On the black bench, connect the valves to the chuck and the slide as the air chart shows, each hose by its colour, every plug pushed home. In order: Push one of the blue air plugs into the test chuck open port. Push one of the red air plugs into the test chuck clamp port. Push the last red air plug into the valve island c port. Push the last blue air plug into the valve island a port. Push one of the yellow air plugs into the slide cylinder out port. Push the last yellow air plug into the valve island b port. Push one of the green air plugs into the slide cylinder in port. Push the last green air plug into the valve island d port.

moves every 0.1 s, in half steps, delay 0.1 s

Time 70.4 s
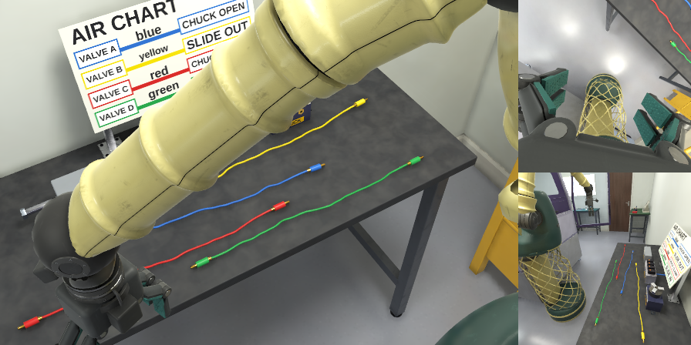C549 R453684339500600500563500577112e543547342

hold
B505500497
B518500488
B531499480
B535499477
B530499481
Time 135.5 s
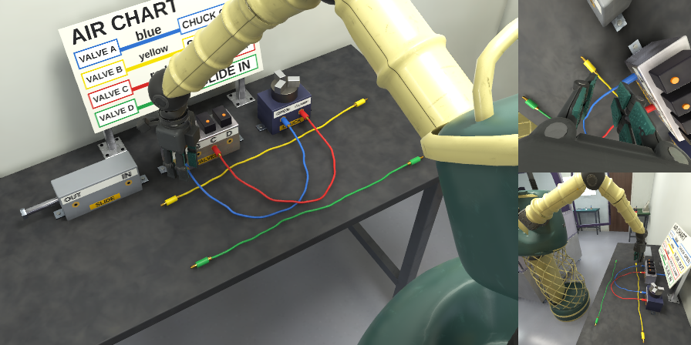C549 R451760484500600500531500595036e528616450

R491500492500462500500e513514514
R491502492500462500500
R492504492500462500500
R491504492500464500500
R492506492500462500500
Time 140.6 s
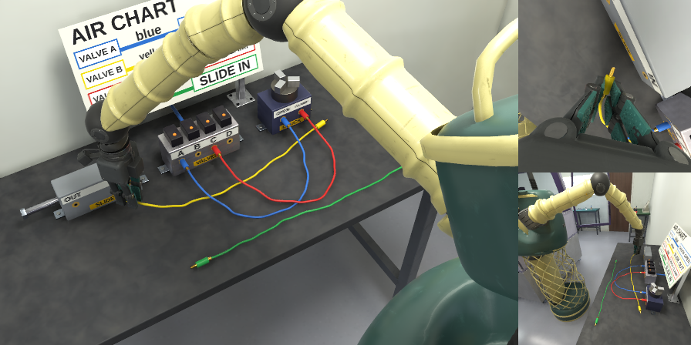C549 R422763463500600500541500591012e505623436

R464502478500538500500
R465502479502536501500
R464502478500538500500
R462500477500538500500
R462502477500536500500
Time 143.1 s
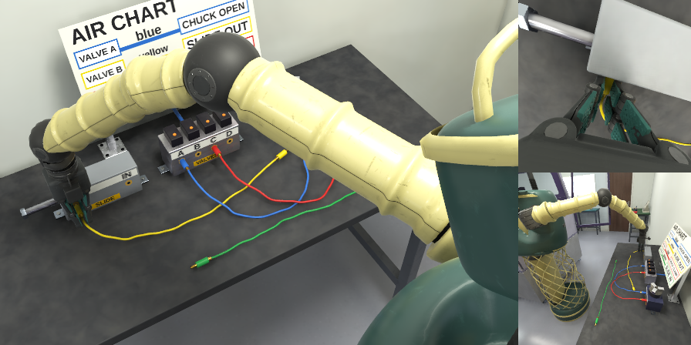C549 R395771458500600500587500550012e486642422

R489500515
R489500517
R489500517
hold
hold
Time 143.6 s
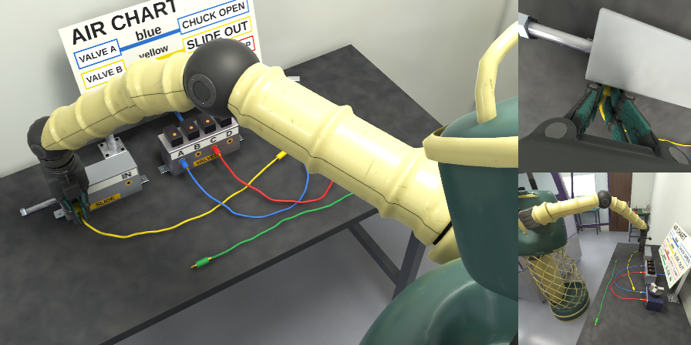C549 R394770460500600499587500550012e485645422

R496502505e504500506
R499502497
R500502496
hold
hold
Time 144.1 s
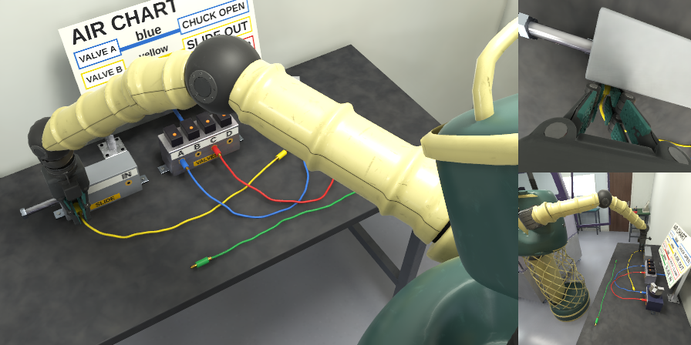C549 R394771460499600500587500550012e486643423

R499502497498500499514
hold
hold
hold
hold
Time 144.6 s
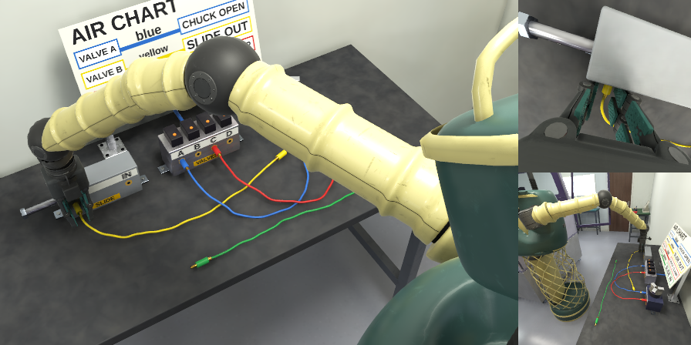C549 R394771460500600499587500550026e486644423

hold
R508484492
R519466486500500500510
R543450492502504501500
R568450503501508498500
R588464522500518500500
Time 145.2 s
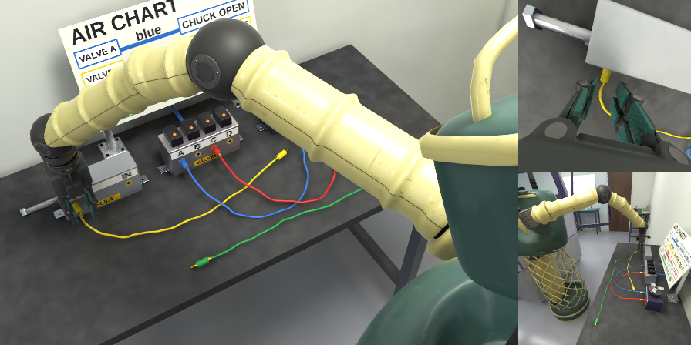C549 R401763458499600500588500548036e490629423

R598484539498528499500
R600496546498532499500
R597500548498532499500e548462531
R598498546499534497500e548466531
R598496546501534498500
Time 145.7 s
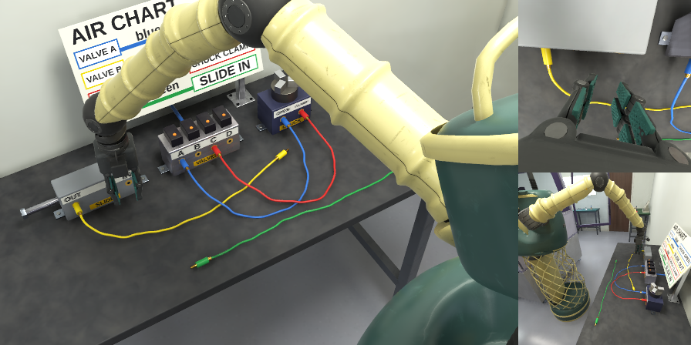C549 R427760469499600500597501523036e504615431

R594498544500534500500
R592500543498534499500
R595498547499534497500
R595496549501532498500
R593496548501532498500
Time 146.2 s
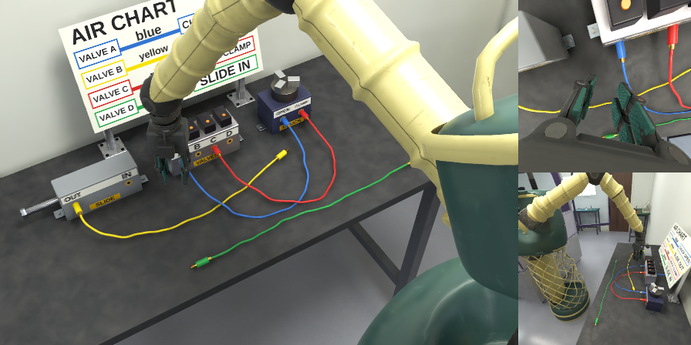C549 R454760482500600500600500490036e515608437

R588496548500534500500e546486526
R592500550500534500500e549488527
R596502551501534498500e546492526
R596502549501534498500e544492523
R596500545500532500500
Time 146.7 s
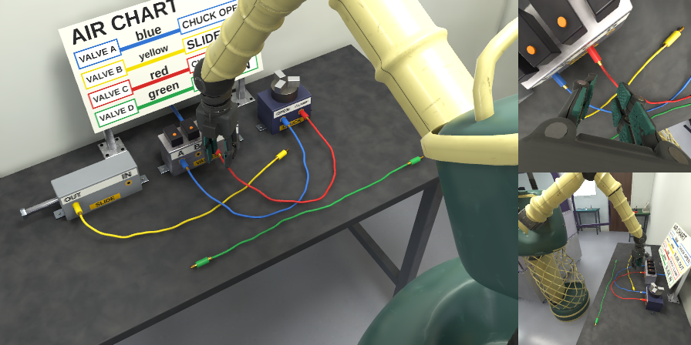C549 R479760496500600500591500459036e529604444

R594500544500532500500
R592504545501530498500
R581516541501522498500
R564526534501514498500
R542530520500508500500
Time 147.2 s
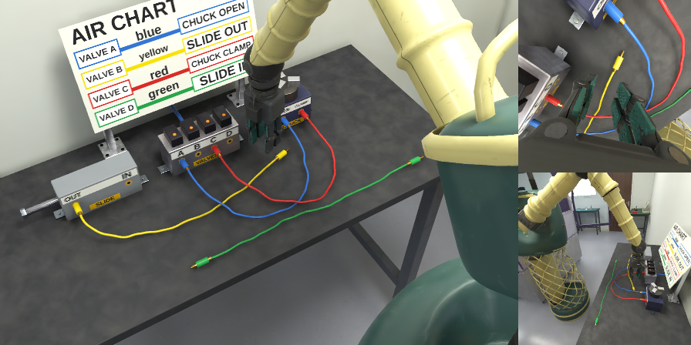C549 R503762508500600500578500437036e540606451

R517528507
R506520502
R500510500501500498500
hold
hold
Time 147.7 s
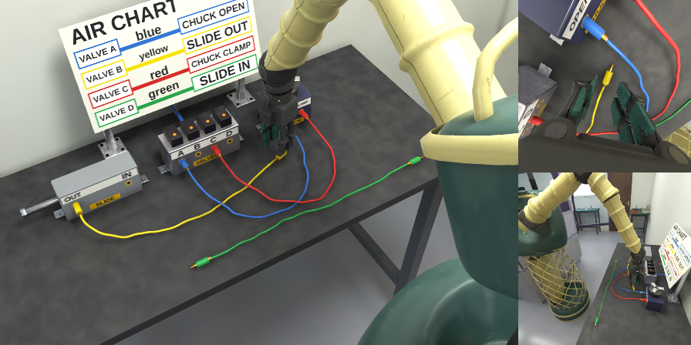C549 R507768511500600500576500435036e540609453

R501498498
hold
R500502500500500500490
R500514500500502500500
R501528498500504500500
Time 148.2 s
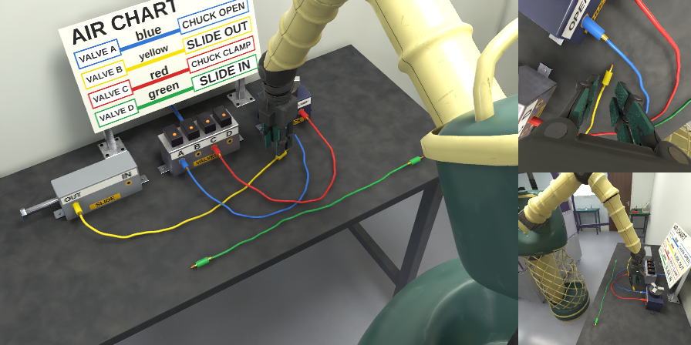C549 R507769511500600500576500435026e540610454

R501540498500506500500
R499546497500508500500
R500540496
R502528496
R501512498
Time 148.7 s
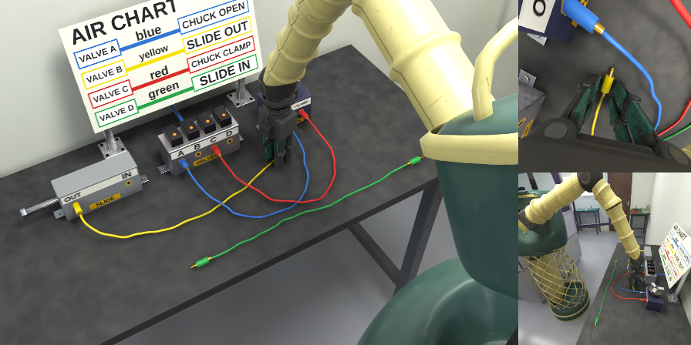C549 R507779510500600500573500431026e537617456

hold
R501500498500500500490
R501500498500500500474
hold
hold
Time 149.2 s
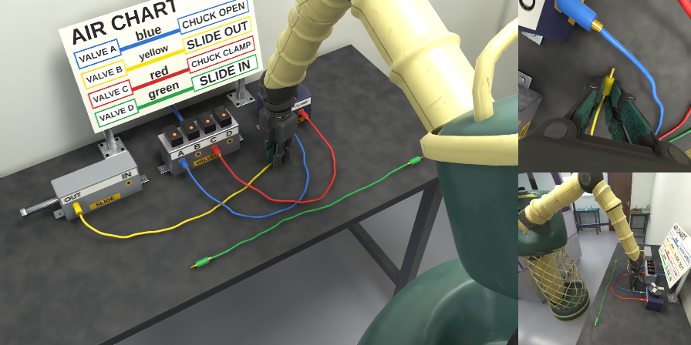C549 R508780510500600500573500431012e537618456

hold
hold
R498480499e512484498
R496462498500496500500e514470493
R492452494500484500500
R485454489500474500500
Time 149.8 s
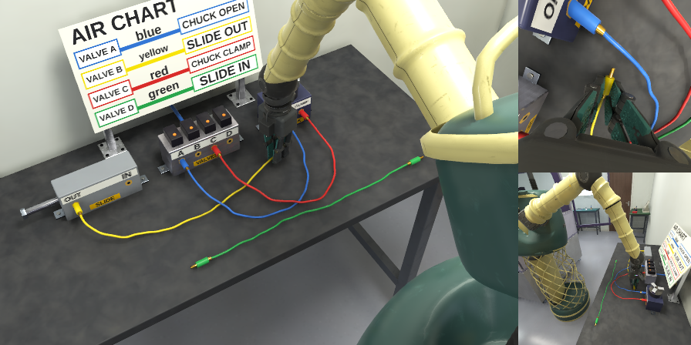C549 R507774510500600500576500435012e539613455

R477460488500468500500
R473468486500464500500
R469474485500464500500
R463478484500464500500
R462484482498464499500
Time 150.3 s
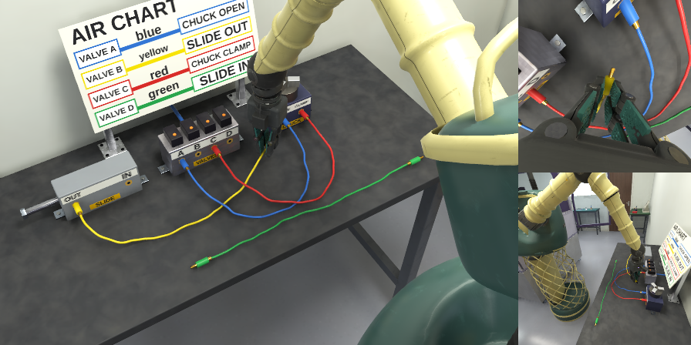C549 R499765506500600500593500464012e540607452

R461492479498466499500
R462498477500466500500
R458498476500464500500
R459498478500464500500
R458498480500464500500
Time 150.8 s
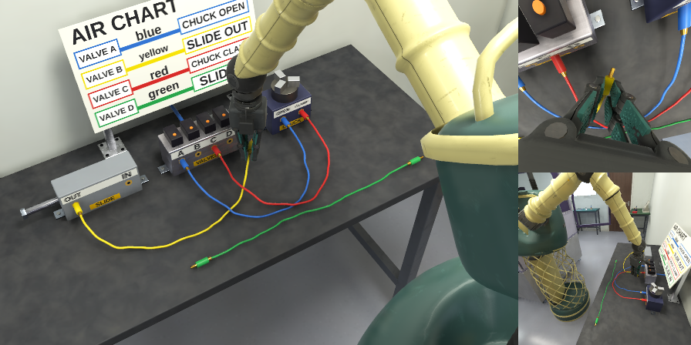C549 R488764500500600500600500497012e537608451

R460500481499464502500e498508504
R458500480499464502500e498508504
R461500479500466500500e493508501
R460502477500466500500e489510500
R456504475502464501500e489512500
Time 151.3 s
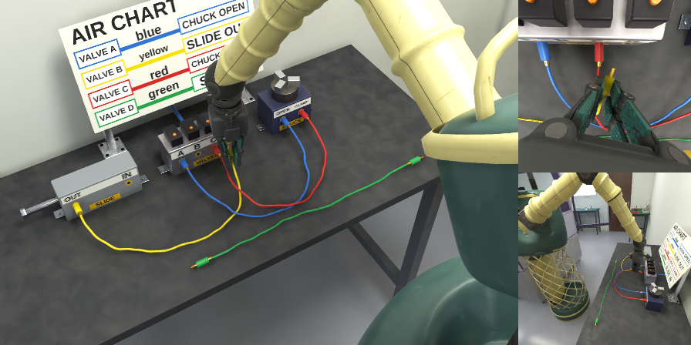C549 R477764494500600500595500531012e535610451

R457506479502466501500e487516501
R456516490499474502500e480526502
R459528500499484502500e475538507
R471528507e483536508
R484518513e492526508
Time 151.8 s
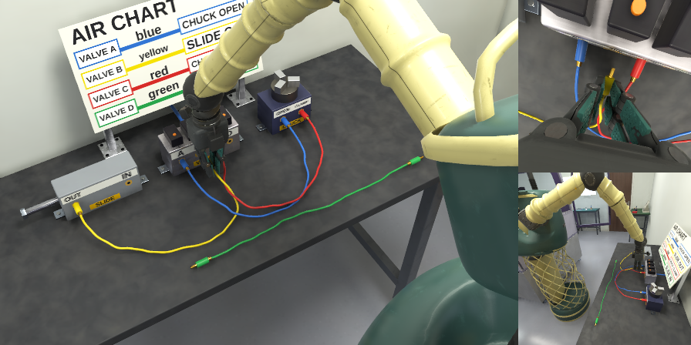C549 R467770493500600500587500550012e529618452

R493506510
R498500506500500500500
R499500502
hold
R500500500
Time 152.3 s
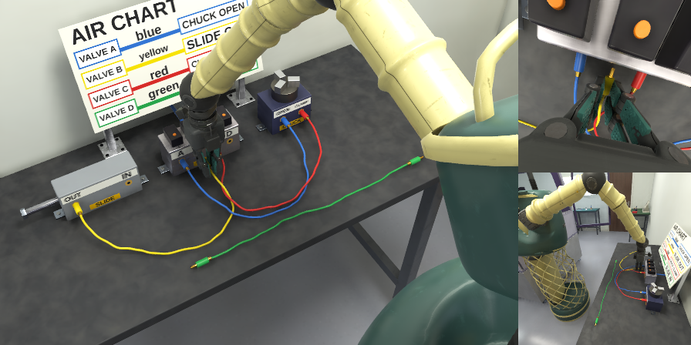C549 R466771494500600500587500550012e529620453

hold
R500498500
R494498504
R490496509
R488498512
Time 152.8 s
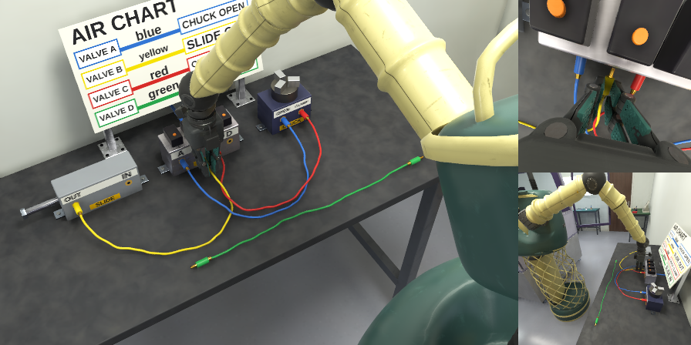C549 R465770495500600500587500550012e529620453

R489500515
R493500510
R498500506
hold
hold
